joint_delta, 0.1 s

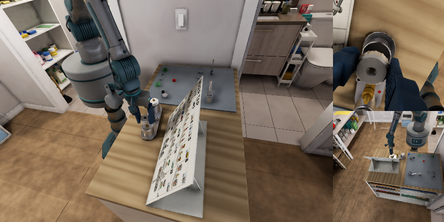R joints 41 41 109 0 30 -133, 427 -340 107, 0 0 -100, -100 -5 0, 43. Torso joints 305. Base. Camera 694 -761 615, -23 68 -70, 97 24 -8

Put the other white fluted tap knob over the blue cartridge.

R501501499500499500494
